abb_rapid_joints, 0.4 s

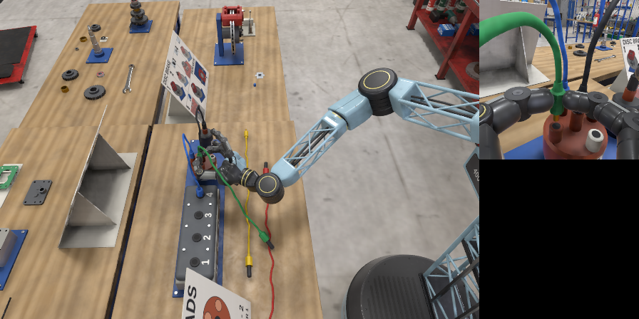R joints 57 105 68 94 -21 -73 19, 931 -260 1016, 86 -50 -5, -50 -86 2, 8, tips 0 -18 158, 30 94 176, 0 13 161, -30 94 176. Torso joints 709. Camera 721 516 1928, 6 -64 -77, -100 -6 -3
MoveAbsJ [57.4,105.2,67.6,94.0,-21.3,-73.3,19.5], vmax, fine, tool0;
g_MoveTo 7.9;
Set_thumb [0.0,-17.9,158.3];
Set_index [30.3,94.4,176.1];
Set_middle [0.0,13.3,160.7];
Set_ring [-30.3,94.0,176.2];
Set_torso [709.1];

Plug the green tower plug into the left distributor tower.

MoveAbsJ [57.2,105.6,67.3,93.5,-21.6,-73.2,19.9], vmax, fine, tool0;
g_MoveTo 0.0;
Set_thumb [0.0,-5.9,151.3];
Set_index [30.3,94.4,176.0];
Set_middle [0.0,-8.6,144.8];
Set_ring [-30.3,94.1,176.1];
